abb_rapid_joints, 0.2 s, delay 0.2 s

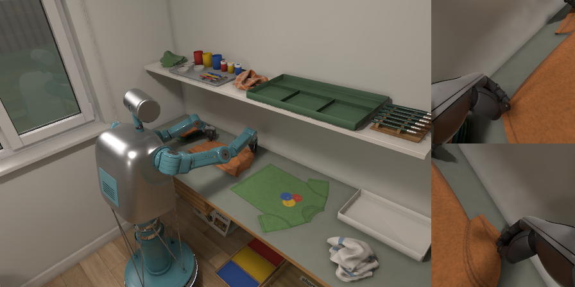R joints 76 6 -27 32 38 -57 -17, 745 -176 814, 1 1 -100, 92 39 1, 0, tips 14 47 120, 21 54 124, 4 54 124. L joints 60 10 -32 71 16 -74 26, 684 148 815, 1 -1 -100, -100 3 -1, 0, tips 16 -44 122, 21 -57 125, 4 -51 123. Torso joints 226. Base. Camera -482 -1197 1875, 57 64 -52, 71 -70 -9
T_ROB_R: MoveAbsJ [76.3,6.3,-27.4,31.7,38.0,-56.6,-17.5], vmax, fine, tool0;
T_ROB_R: g_MoveTo 0.0;
T_ROB_R: Set_thumb [14.3,47.0,120.3];
T_ROB_R: Set_index [21.1,53.8,123.8];
T_ROB_R: Set_middle [4.3,54.1,123.6];
T_ROB_L: MoveAbsJ [59.7,10.4,-32.4,70.8,16.1,-74.1,25.6], vmax, fine, tool0;
T_ROB_L: g_MoveTo 0.0;
T_ROB_L: Set_thumb [16.1,-44.3,121.5];
T_ROB_L: Set_index [21.1,-56.6,124.8];
T_ROB_L: Set_middle [4.2,-51.0,122.6];
Set_torso [226.2];
Set_base [0.0,0.0,0.0];

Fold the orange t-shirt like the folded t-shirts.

T_ROB_R: MoveAbsJ [72.7,8.6,-27.7,40.8,36.3,-59.5,-12.9], vmax, fine, tool0;
T_ROB_R: Set_thumb [20.3,74.7,103.4];
T_ROB_R: Set_index [19.4,31.0,111.7];
T_ROB_R: Set_middle [4.5,43.9,118.2];
T_ROB_L: MoveAbsJ [58.8,10.9,-32.6,72.6,15.6,-74.6,26.0], vmax, fine, tool0;
T_ROB_L: Set_thumb [21.0,-76.3,102.6];
T_ROB_L: Set_index [19.6,-30.2,111.8];
T_ROB_L: Set_middle [5.2,-41.9,118.6];
Set_base [-0.2,0.0,0.0];
